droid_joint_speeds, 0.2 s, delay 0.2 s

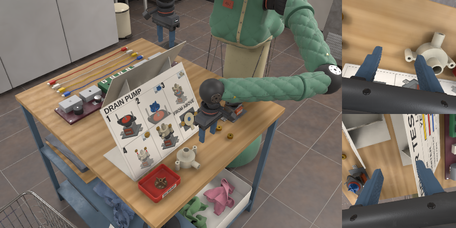R joints 117 31 -105 103 -68 85 -102, 734 -38 331, 0 0 -100, -18 -98 0, 55. L joints 73 40 -69 84 76 -98 121, 903 272 103, 0 0 -100, 99 -16 0, 55. Torso joints 695. Base. Camera 1681 646 948, -62 -43 -65, -57 82 0

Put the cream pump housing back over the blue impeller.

[0.00, 0.00, 0.00, 0.00, 0.00, 0.00, 0.01, 0.50, 0.07, -0.33, 0.00, -0.54, -0.09, 0.04, -0.15, 0.55, 0.000, 0.000, 0.000, 0.00]
